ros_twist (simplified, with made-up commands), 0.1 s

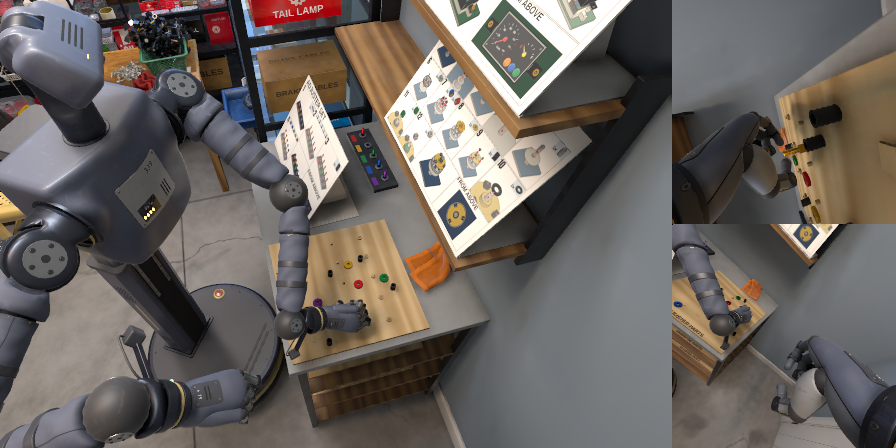R 441 -301 351, 0 0 -100, 76 64 0, 11, tips 17 28 107, 17 66 108, 6 43 74, -10 40 66, -21 39 60. L 558 59 47, 10 83 -55, -99 12 0, 11, tips 17 -28 106, 17 -66 108, 7 -43 74, -10 -40 66, -22 -39 59. Base. Camera 662 -400 1082, -19 55 -81, 95 31 -1

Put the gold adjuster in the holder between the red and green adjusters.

right_twist: {linear: {x: 0.000, y: 0.000, z: 0.000}, angular: {x: 0.00, y: 0.00, z: 0.00}}
right_gripper: {position: 0.012}
right_thumb: {thumb_x: 0.000, thumb_y: 0.000, thumb_z: 0.000}
right_index: {index_x: 0.000, index_y: 0.000, index_z: 0.000}
right_middle: {middle_x: 0.000, middle_y: 0.000, middle_z: 0.000}
right_ring: {ring_x: 0.000, ring_y: 0.000, ring_z: 0.000}
right_little: {little_x: 0.000, little_y: 0.000, little_z: 0.000}
left_twist: {linear: {x: 0.008, y: 0.002, z: 0.113}, angular: {x: 0.00, y: 0.00, z: 0.00}}
left_gripper: {position: 0.012}
left_thumb: {thumb_x: 0.000, thumb_y: 0.000, thumb_z: 0.000}
left_index: {index_x: 0.000, index_y: 0.000, index_z: 0.000}
left_middle: {middle_x: 0.000, middle_y: 0.000, middle_z: 0.000}
left_ring: {ring_x: 0.000, ring_y: 0.000, ring_z: 0.000}
left_little: {little_x: 0.000, little_y: 0.000, little_z: 0.000}
cmd_vel: {linear: {x: 0.000, y: 0.000}, angular: {z: 0.00}}
